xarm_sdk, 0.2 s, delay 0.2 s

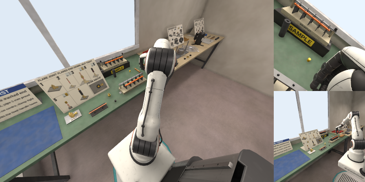R 553 -468 133, 4 0 -100, 100 -1 4, 4, tips 22 52 176, 34 79 178, 8 75 177, -14 60 80, -31 59 73. Base. Head -41 48. Camera 0 103 669, 50 -44 -74, -66 -76 0
arm.set_servo_cartesian([553.3, -467.9, 133.4, 177.8, 0.2, 89.3])
arm.set_gripper_position(23)
arm.move_thumb(21.8, 52.1, 176.1)
arm.move_index(34.1, 78.6, 178.2)
arm.move_middle(8.3, 75.5, 177.3)
arm.move_ring(-14.2, 60.2, 79.9)
arm.move_little(-31.3, 59.2, 72.6)
base.move(0.0, 0.0, 0.0)
head.move(-40.9, 48.1)

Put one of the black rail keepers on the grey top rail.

arm.set_servo_cartesian([556.7, -458.3, 126.1, 177.8, -0.1, 89.4])
arm.set_gripper_position(0)
arm.move_thumb(22.7, 61.3, 173.0)
arm.move_index(32.9, 72.7, 176.0)
arm.move_middle(8.5, 71.9, 175.4)
arm.move_ring(-14.3, 60.6, 79.8)
arm.move_little(-30.3, 59.2, 73.0)
base.move(-0.1, 0.0, 0.0)
head.move(-40.8, 48.1)
